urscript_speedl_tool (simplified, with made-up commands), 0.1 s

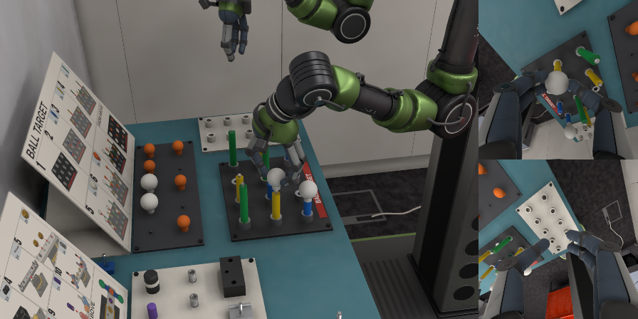R -37 637 1332, 0 100 0, 34 0 94, 26, tips 0 -22 146, 12 21 147, -12 21 147. L 44 712 931, 0 100 0, -89 0 46, 29, tips 0 23 144, 12 -23 146, -12 -24 146. Base. Camera 843, -2 59 81, 100 4 0

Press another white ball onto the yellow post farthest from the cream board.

right: speedl(in_tool([0.000, 0.000, 0.000, 0.00, 0.00, 0.00]), a=5)
right: rq_move(202)
right: set_thumb([0.000, 0.000, 0.000])
right: set_index([0.000, 0.000, 0.000])
right: set_middle([0.000, 0.000, 0.000])
left: speedl(in_tool([-0.002, -0.001, 0.018, 0.00, 0.00, 0.00]), a=5)
left: rq_move(226)
left: set_thumb([0.000, 0.000, 0.000])
left: set_index([0.000, 0.000, 0.000])
left: set_middle([0.000, 0.000, 0.000])
set_base([0.000, 0.000, 0.00])
